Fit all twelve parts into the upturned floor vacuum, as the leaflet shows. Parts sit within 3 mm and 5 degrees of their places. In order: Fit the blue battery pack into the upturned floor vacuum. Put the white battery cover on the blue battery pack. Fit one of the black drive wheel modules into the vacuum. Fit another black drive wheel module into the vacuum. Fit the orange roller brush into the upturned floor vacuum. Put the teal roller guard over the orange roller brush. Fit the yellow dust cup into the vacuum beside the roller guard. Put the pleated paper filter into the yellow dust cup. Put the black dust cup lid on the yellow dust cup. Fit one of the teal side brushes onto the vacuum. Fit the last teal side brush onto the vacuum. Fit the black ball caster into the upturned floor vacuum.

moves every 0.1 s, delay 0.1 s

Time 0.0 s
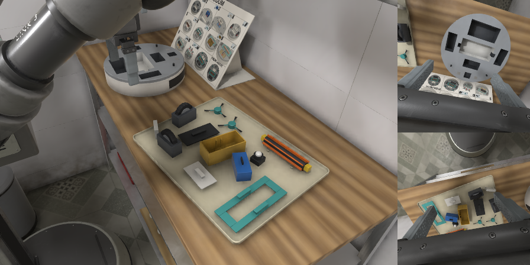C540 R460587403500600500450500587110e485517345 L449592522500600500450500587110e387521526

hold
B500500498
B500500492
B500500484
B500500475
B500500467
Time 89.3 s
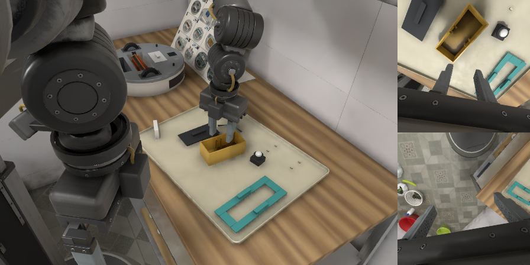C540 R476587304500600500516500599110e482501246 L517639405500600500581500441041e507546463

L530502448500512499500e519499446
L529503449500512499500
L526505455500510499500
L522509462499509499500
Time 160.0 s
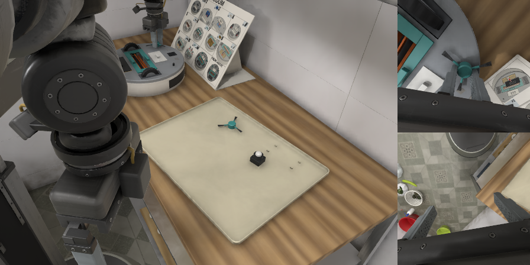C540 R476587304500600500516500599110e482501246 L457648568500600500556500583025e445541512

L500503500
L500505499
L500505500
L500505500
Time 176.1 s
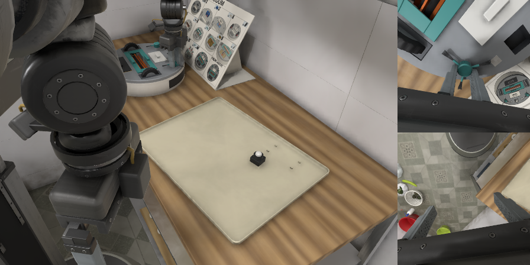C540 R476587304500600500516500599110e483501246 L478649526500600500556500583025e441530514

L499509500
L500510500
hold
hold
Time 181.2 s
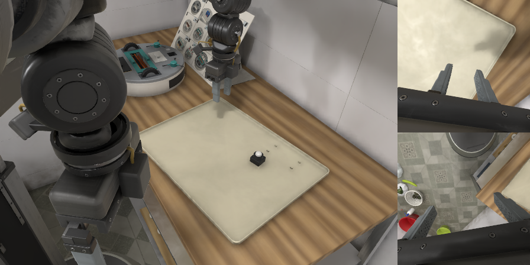C540 R476587304500600500516500599110e483501246 L520640454500600500567500574043e480546495

L531500446500503500500e543502457
L530502447
L530509448500502500500
L527517450500502500500
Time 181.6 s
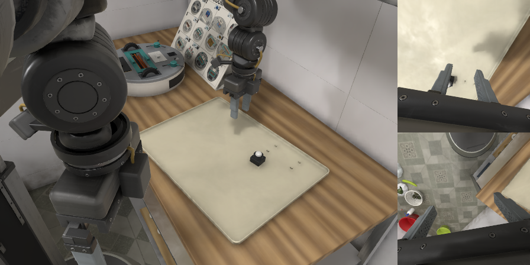C540 R476587304500600500516500599110e483501246 L532640433500600500570500572043e496548479

L524524457e524514455
L520526465
L515525474
L511520482
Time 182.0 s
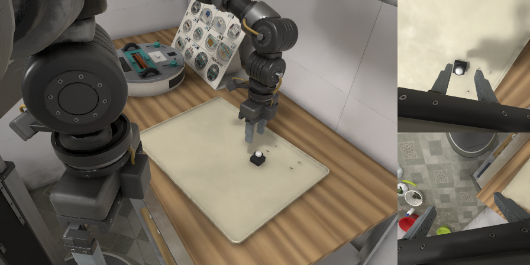C540 R476587304500600500516500599110e482501246 L541649417500600500571500571043e506553461

L507515488
L504509493
L502504496
hold
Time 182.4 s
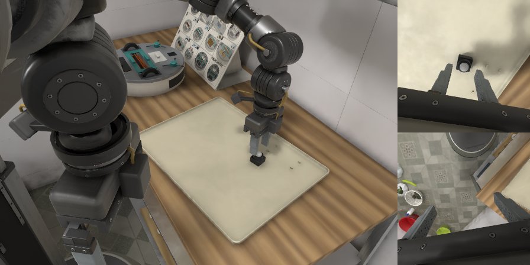C540 R476587304500600500516500599110e482501246 L544654413500600500571500571043e508557453

hold
hold
L500503500
L500507500
L501513500
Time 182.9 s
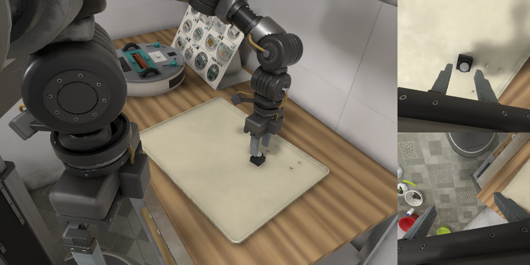C540 R476587304500600500516500599110e482501246 L544655413500600500571500571043e508558453

L501517501
L501516501
L500511500
L500505500
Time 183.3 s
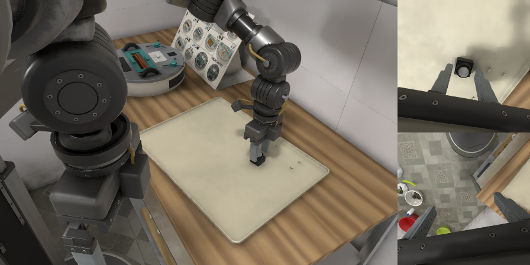C540 R476587304500600500516500599110e482501246 L544661413500600500571500571043e507561451

hold
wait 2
L500500500500500500460
L500500500500500500460
L499500500500500500460
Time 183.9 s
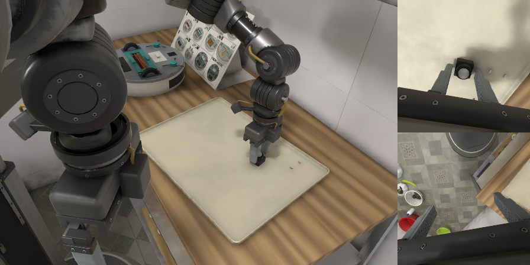C540 R476587304500600500516500599110e482501246 L544662413500600500571500571043e507562450

L499500500500500500471
hold
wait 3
L501496500
L501491501
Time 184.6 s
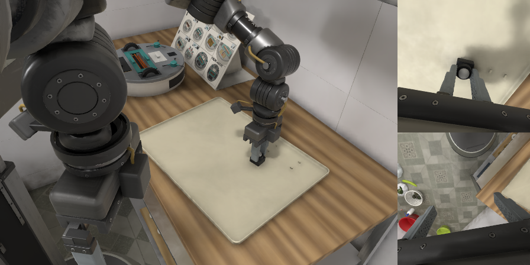C540 R476587304500600500516500599110e482501246 L544662413500600500571500571026e507562451

L501482501
L499475502
L497472506500501500500
L494474513500502501500
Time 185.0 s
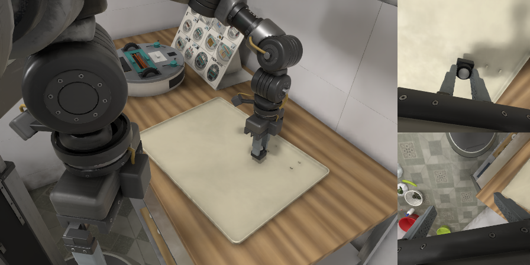C540 R476587304500600500516500599110e482501246 L544655413501600500571500571026e508559453

L489482523500503501500
L486488532500503500500
L480492542500504500500e481488541
L477492549499505500500
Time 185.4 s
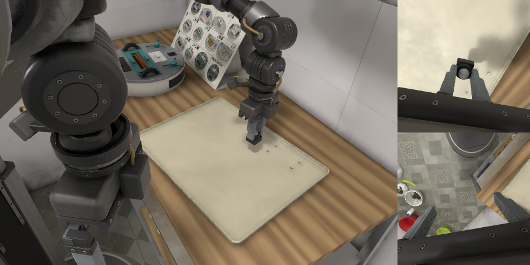C540 R476587304500600500516500599110e482501246 L540648423500600500573500568026e505554462

L475492553499506501500
L473493554500506501500
L473492553500506500500
L473491553500506500500
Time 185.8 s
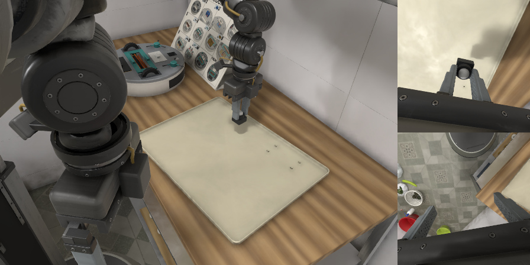C540 R476587304500600500516500599110e482501246 L531645443500600500578500562026e495549480

L474491552500506500500
L473491553500506500500
L472491554500506500500
L472491555500506500500
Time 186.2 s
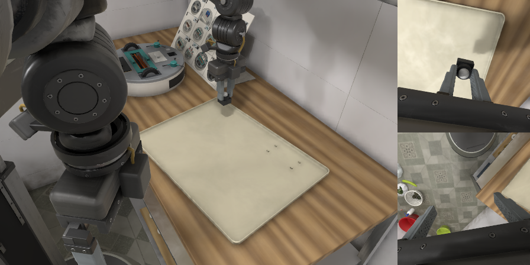C540 R476587304500600500516500599110e482501246 L520642463500600499583500556026e481544495

L473491556500506500500
L474492556501506500500
L475493556500505500500
L473493555500505500500
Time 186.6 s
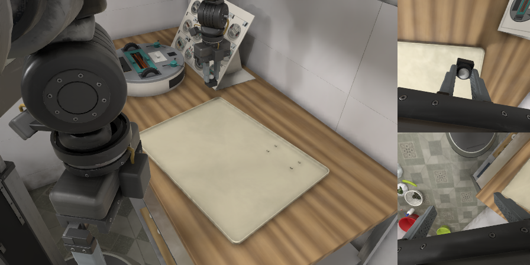C540 R476587304500600500516500599110e482501246 L510639484500600500587500549026e465539506

L471494556500504500500
L470496555501503500500
L470498555
L470499554
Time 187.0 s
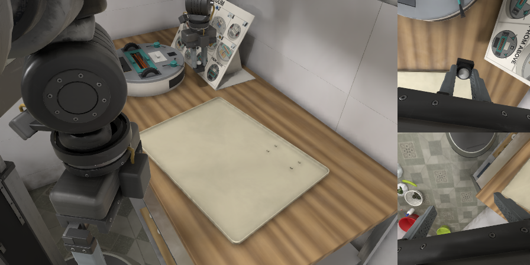C540 R476587304500600500516500599110e482501246 L500637505500600500590500544026e451533512

L470500553500500500500
L469500552
L470500552
L471499552
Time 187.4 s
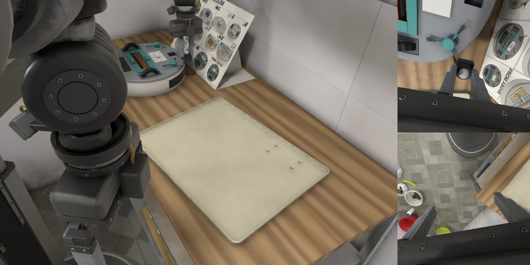C540 R476587304500600500516500599110e482501246 L488637526500600500590500544026e442530514

L473499549
L475500544
L479502536
L482505529
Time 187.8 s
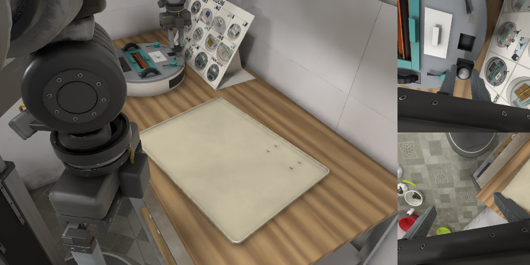C540 R476587304500600500516500599110e482501246 L478637544500600499590500544026e439528514

L489511518
L493516510
L497516504
L498512502
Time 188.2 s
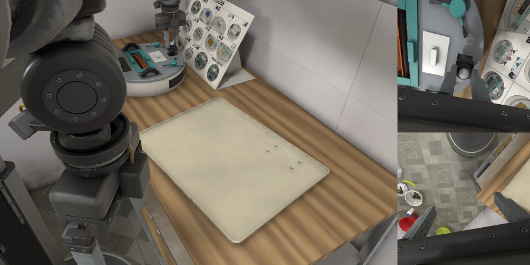C540 R476587304500600500516500599110e482501246 L474641551500600500590500544026e441531514

L499506500
hold
hold
hold
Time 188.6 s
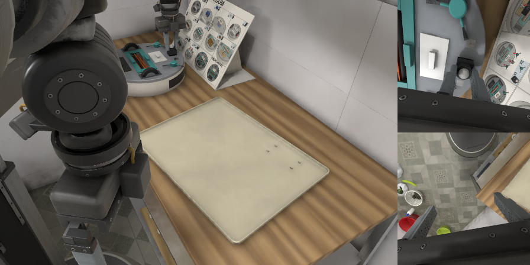C540 R476587304500600500516500599110e482501246 L474644551500600500590500544026e442532514

hold
L501500500500501500500
L501500500500502500500
hold
L500501499
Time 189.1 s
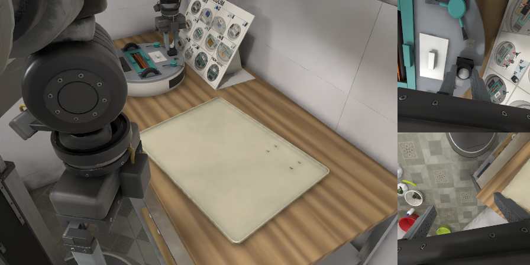C540 R476587304500600500516500599110e482501246 L474644551500600500590500543026e442532514

L500503499
L499504499
L499505500
L499506500
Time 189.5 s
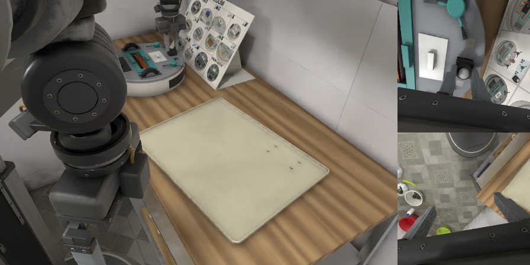C540 R476587304500600500516500599110e482501246 L474645551500600500591500543026e443533514

L500505499
L500504499
hold
hold
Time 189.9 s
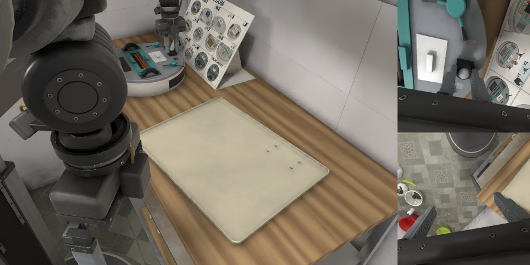C540 R476587304500600500516500599110e482501246 L474647551500600500590500543026e444534513

hold
L500501499
L500502499
L500504500
L500506500
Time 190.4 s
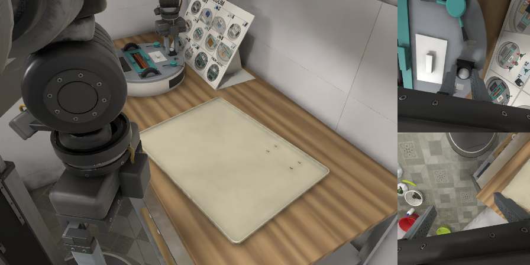C540 R476587304500600500516500599110e482501246 L474647551500600500590500543026e444534513

L500507500
L501506500
L501505500
L501507500
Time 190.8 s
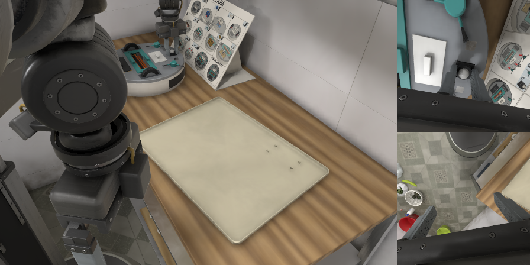C540 R476587304500600500516500599110e482501246 L474649551500600500591500543026e445536513

hold
hold
hold
L501504500
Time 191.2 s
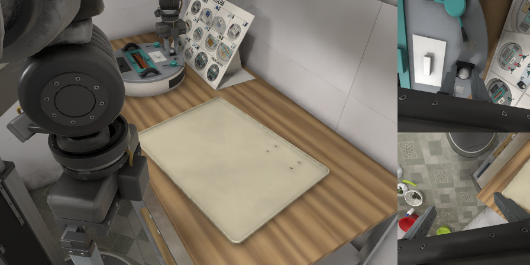C540 R476587304500600500516500599110e482501246 L474649551500600500591500543026e446537513

L501502500
L501499500
L501497500
hold
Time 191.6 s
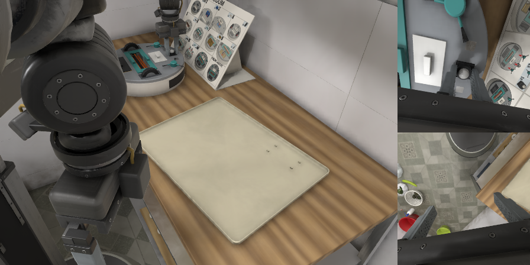C540 R476587304500600500516500599110e482501246 L474649551500600500591500543026e445536513

hold
hold
L500497500500500500524
hold
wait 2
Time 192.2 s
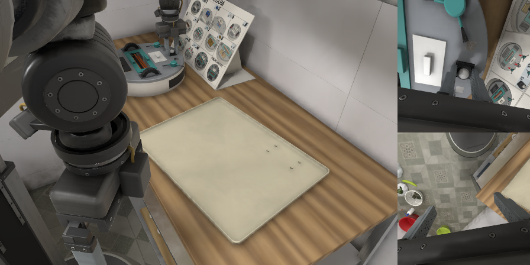C540 R476587304500600500516500599110e482501246 L474649551500600500591500543032e445536513

hold
hold
hold
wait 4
L500496500500500500540
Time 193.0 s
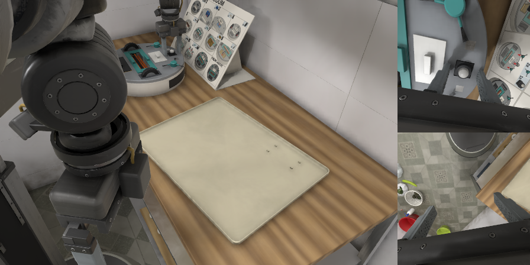C540 R476587304500600500516500599110e482501246 L474649551500600500591500542050e445536513

L500492500
L500482500
L500474499
L500463499
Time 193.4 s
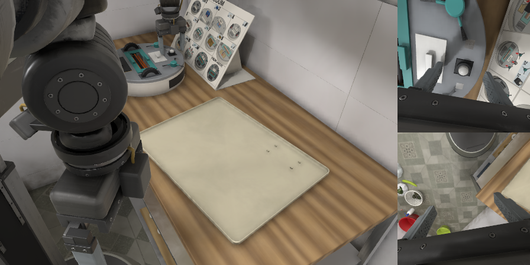C540 R476587304500600500516500599110e482501246 L474646551500600500591500542085e443534513

L499457498
L496455493
L493459485499499500500
L488465475
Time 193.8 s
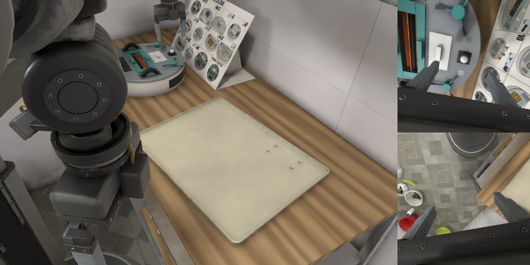C540 R476587304500600500516500599110e482501246 L474630550500600500590500543090e435525515

L485471466500498500500e462479500
L480477457500498500500
L478482450500498500500
L476485446499498500500
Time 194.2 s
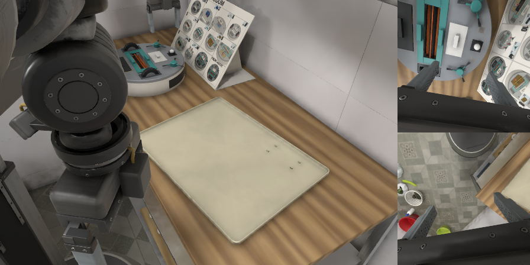C540 R476587304500600500516500599110e483501246 L468618538500600500590500544090e421517515

L477485445499498500500
L476484446499497500500
L477484449e472489492
L479485454499498500500
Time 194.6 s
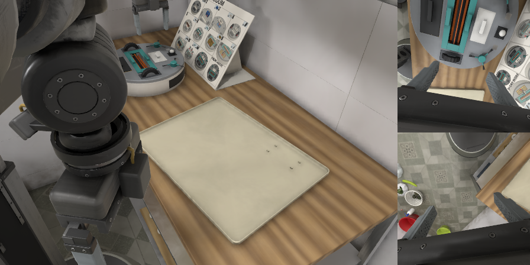C540 R476587304500600500516500599110e483501246 L459612518500600501588499547090e408510513

L481486458499498500500
L484489465499498501500
L488492472
L492495481499499501500
